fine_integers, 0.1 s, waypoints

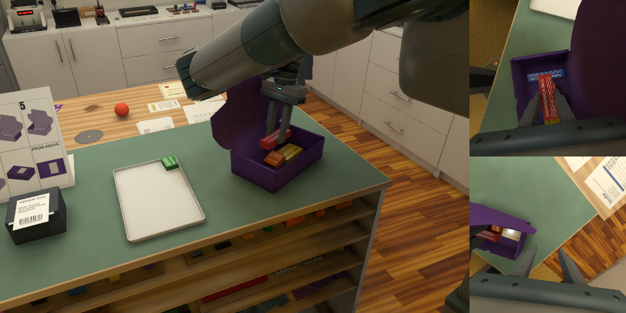R 674 -192 200, -10 -3 -99, 44 -90 -2, 56. L 557 22 105, -5 20 -98, 97 24 0, 33. Base. Camera -184 626 662, 71 -44 -55, -54 -84 -3
67381,-19240,20023,30516,7032,-1664,5568,55688,2165,10492,-18316,-23427,-1968,3344,0,0,0

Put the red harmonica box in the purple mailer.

67423,-19352,19974,30517,7031,-1676,5568,55694,2106,9217,-18300,-23360,-1975,2635,20,-23,-1
